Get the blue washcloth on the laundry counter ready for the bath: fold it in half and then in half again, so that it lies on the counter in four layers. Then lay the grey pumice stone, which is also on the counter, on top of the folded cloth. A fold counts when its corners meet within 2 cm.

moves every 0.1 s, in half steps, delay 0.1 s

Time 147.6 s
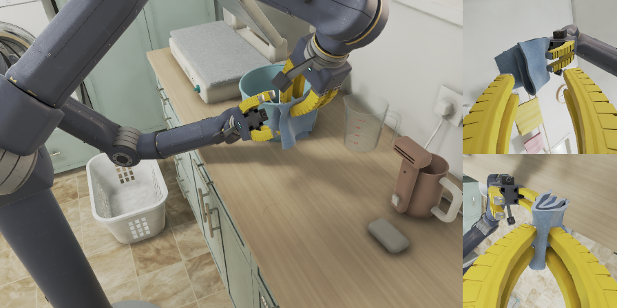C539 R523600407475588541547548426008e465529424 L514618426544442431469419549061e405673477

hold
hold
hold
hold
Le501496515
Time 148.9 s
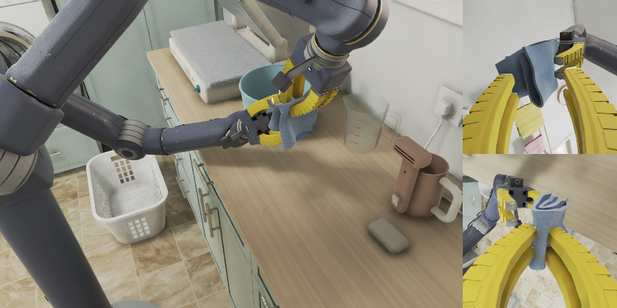C539 R523600407475588541547548426008e465529424 L519616419543442431469419549061e411667478

L513484480e516482500
L512484482e516482502
L507482485
L503480495
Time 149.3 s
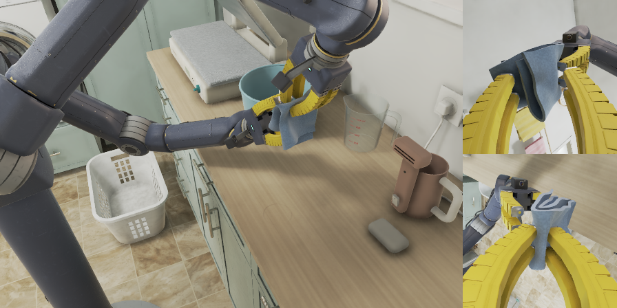C539 R523600407475588541547548426008e465529424 L522612413543442431469419549061e415663477

L500482500
L497484503
L494486509e495504503
L491490514e493508503
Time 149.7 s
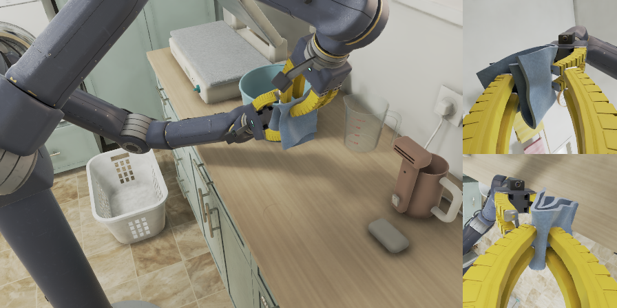C539 R523600407475588541547548426008e465529424 L522608413544442431469419549061e416662478

L491494514e491510504
L490494516e493508505
L490490516e493508505
L491490514e493506505
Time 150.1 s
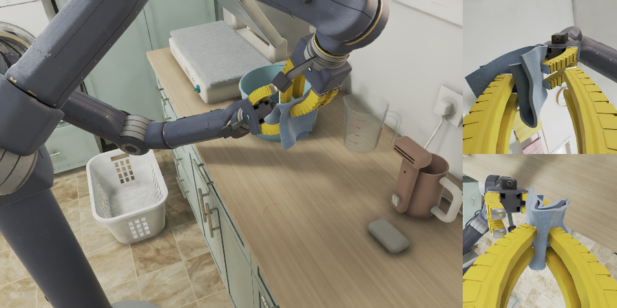C539 R523600407475588541547548426008e465529424 L520606417544442431469419549061e414664479

L493494511e495504503
Le498502500
hold
hold
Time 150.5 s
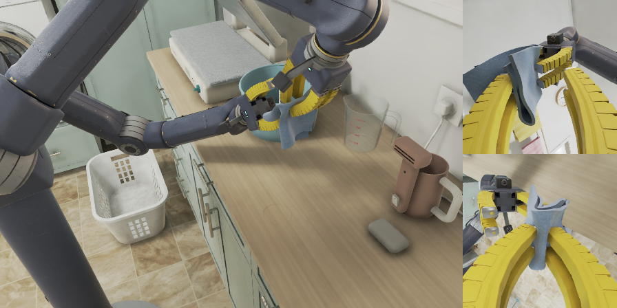C539 R523600407475588541547548426008e465529424 L519605419544442431469419549061e413665480

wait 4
L500500498500500500460
L500502498500500500460
L500504498500500500460
L502504498
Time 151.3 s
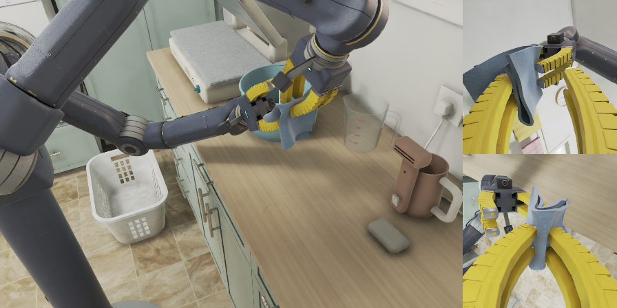C539 R523600407475588541547548426008e465529424 L519605418544442431469419549061e413665479

L502504498
L502504498500500500460
L500504498500500500460
L500502498500500500467
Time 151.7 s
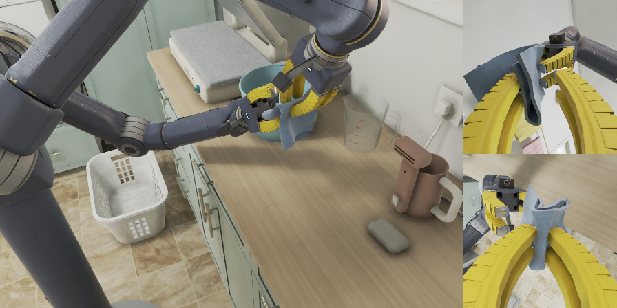C539 R523600407475588541547548426008e465529424 L519606418543442431469419549033e413665479

hold
hold
hold
hold
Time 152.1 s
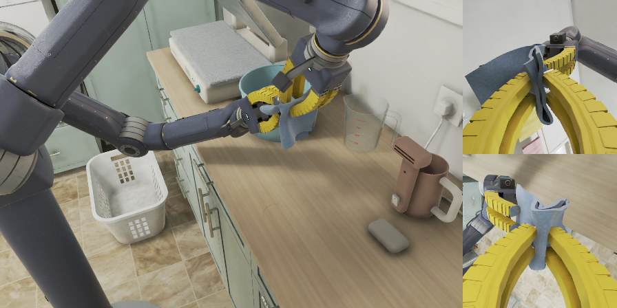C539 R523600407475588541547548426008e465529424 L519606418543442431469419549005e413665478

hold
hold
hold
hold
